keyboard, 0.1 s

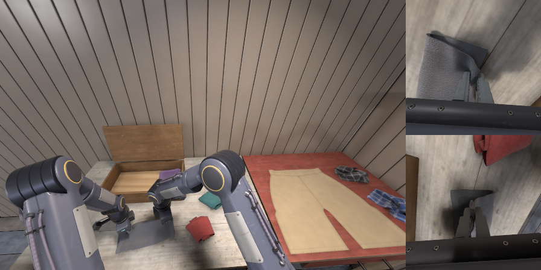R -168 696 313, 0 100 0, 40 0 -92, 7. L -368 773 301, 0 100 0, -47 0 88, 12. Base. Camera 796, 0 56 83, 100 0 0

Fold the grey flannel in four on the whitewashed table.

L> a1 w2 x6
